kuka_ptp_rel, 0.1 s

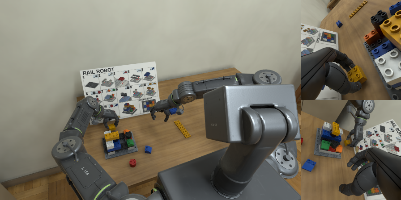R joints 110 42 -111 115 83 -43 28, 489 -59 155, 0 -1 -100, 64 77 0, 41, tips 13 13 105, 20 66 105, 5 67 105, -8 34 55, -18 33 50. L joints 76 28 -82 50 115 -67 -70, 630 151 38, 0 0 -100, -13 99 0, 29, tips 13 -18 105, 20 -59 106, 5 -59 105, -9 -34 55, -18 -33 50. Torso joints 641. Base. Camera -57 245 789, 70 -32 -64, -38 -92 4

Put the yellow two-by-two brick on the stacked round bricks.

R: GRIP(41.3)
L: PTP_REL {A1 0.47, A2 0.20, A3 0.26, A4 0.38, A5 -0.15, A6 -0.49, A7 0.53}
L: GRIP(11.4)
L: SET_thumb({thumb_x 1.0, thumb_y -6.2, thumb_z -2.7})
L: SET_index({index_x -0.8, index_y 3.5, index_z -1.0})
L: SET_middle({middle_x 0.0, middle_y 3.4, middle_z -1.5})
